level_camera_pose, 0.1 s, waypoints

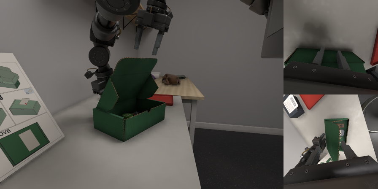R 14 -37 594, -24 96 15, 85 29 -44, 66. L -123 190 628, 14 97 20, 62 -24 75, 40. Base. Camera 1052, 0 22 97, 100 -1 0
R503491399476596515585529456066 L469548407514597520562476575040 B500500500

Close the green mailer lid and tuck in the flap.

R498490391476596518577530443066 L469547407514597520562476575040 B500500501
